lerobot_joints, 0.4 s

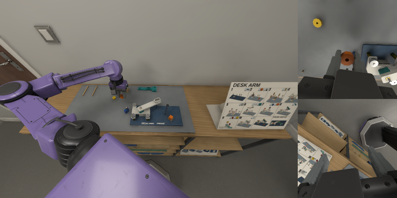R joints 160 73 46 116 68 132 -93, 390 -335 301, 0 0 -100, -99 10 0, 94. L joints 62 101 116 125 -54 -104 82, 364 420 118, 0 0 -100, 41 -91 0, 30. Torso joints 705. Base. Head 34 52. Camera 113 42 615, 52 34 -78, 56 -83 0
{"right_j1.pos": 160.4, "right_j2.pos": 72.7, "right_j3.pos": 46.0, "right_j4.pos": 116.0, "right_j5.pos": 68.2, "right_j6.pos": 131.9, "right_j7.pos": -93.1, "right_grip.pos": 100, "left_j1.pos": 62.3, "left_j2.pos": 101.1, "left_j3.pos": 116.2, "left_j4.pos": 125.3, "left_j5.pos": -53.8, "left_j6.pos": -104.3, "left_j7.pos": 82.2, "left_grip.pos": 32, "t1.pos": 705.2, "forward.pos": 0.0, "left.pos": 0.0, "turn_left.pos": 0.0, "pan.pos": 33.8, "tilt.pos": 51.6}

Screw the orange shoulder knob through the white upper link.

{"right_j1.pos": 160.4, "right_j2.pos": 72.8, "right_j3.pos": 46.0, "right_j4.pos": 116.0, "right_j5.pos": 68.2, "right_j6.pos": 131.8, "right_j7.pos": -93.1, "right_grip.pos": 100, "left_j1.pos": 64.7, "left_j2.pos": 86.8, "left_j3.pos": 121.9, "left_j4.pos": 133.2, "left_j5.pos": -46.6, "left_j6.pos": -117.7, "left_j7.pos": 137.8, "left_grip.pos": 21, "t1.pos": 705.2, "forward.pos": 0.0, "left.pos": 0.0, "turn_left.pos": 0.0, "pan.pos": 33.7, "tilt.pos": 51.6}
